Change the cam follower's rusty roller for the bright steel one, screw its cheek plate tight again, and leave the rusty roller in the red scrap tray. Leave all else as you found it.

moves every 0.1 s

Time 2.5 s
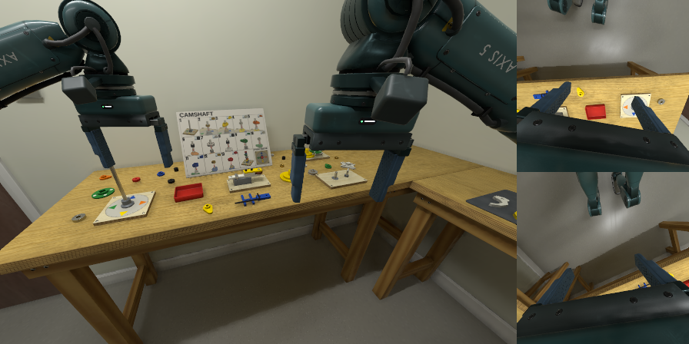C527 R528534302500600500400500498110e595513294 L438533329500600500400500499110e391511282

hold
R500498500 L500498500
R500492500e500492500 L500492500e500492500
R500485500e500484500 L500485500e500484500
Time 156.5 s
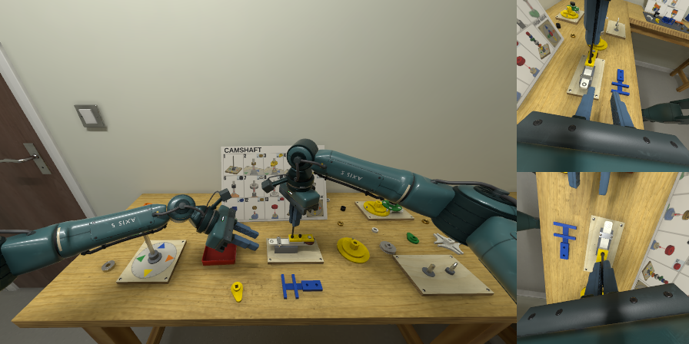C528 R530595347501600502454499589004e592551305 L503601336585553500500500400030e396565292

R501506500500482500500
R500505500500482499500
R500505500499482499500
R501506500499482500500
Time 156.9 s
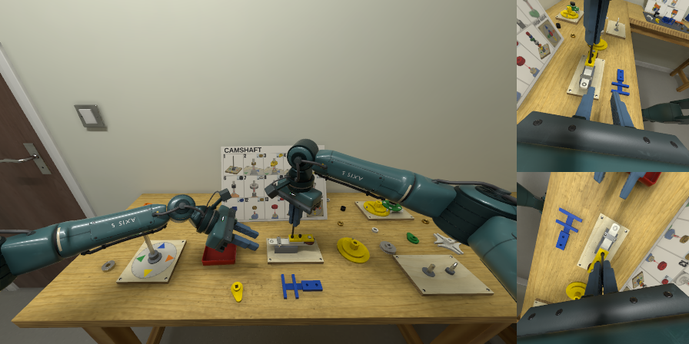C528 R530595347501600502432499573004e592551305 L503601336585553500500500400030e396565292

R501506500500482500500
R501505500500481500500
R500506500500481499500
R500506500500482499500
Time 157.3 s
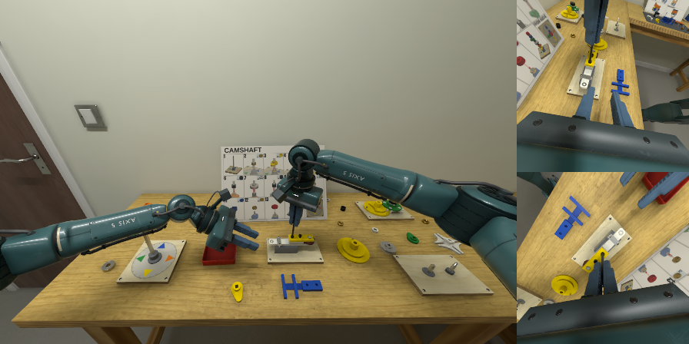C528 R530595347500600503414498552004e593551305 L503601336585553500500500400030e396565292

R500505500500482499500
R501505500499482500500
R501506500499481500500
R500505500500481499500
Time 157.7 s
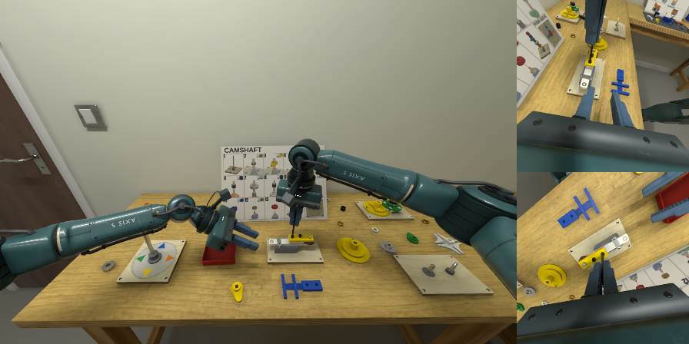C528 R530595347499600502404499526004e593551305 L503601336585553500500500400030e396565292

R500505500500482499500
R500506500500482499500
R501506500500482500500
R501505500500482500500
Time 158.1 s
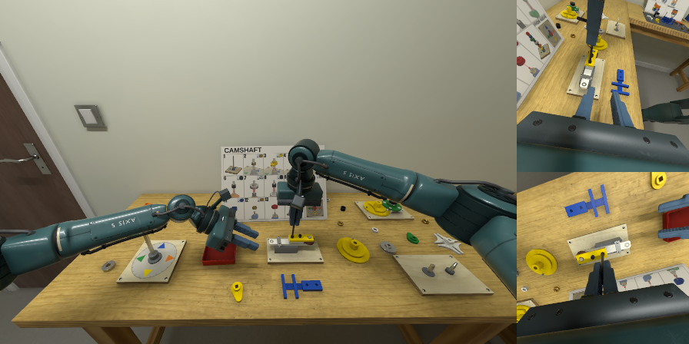C528 R529595347499600503400499500004e593551305 L503601336585553500500500400030e396565292

R500505500499481499500
R500505500499481499500
R501506500500482500500
R501503500500487500500
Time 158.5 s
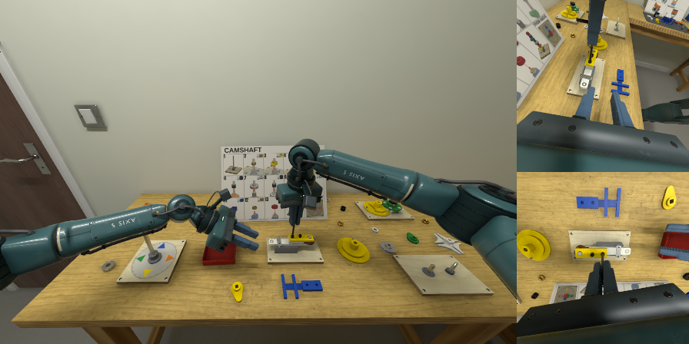C528 R530595347499600503404500472004e593551305 L503601336585553500500500400030e396565292

R500500500500496499500
R500499499500502499500
R501499500500504500500
R501498500499504500500
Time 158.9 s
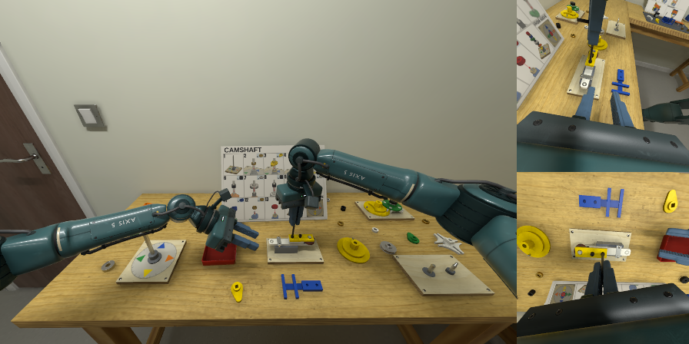C528 R530595346499600503404500471004e593550305 L503601336585553500500500400030e396564291

R500498500
R500497500
R500496500
hold
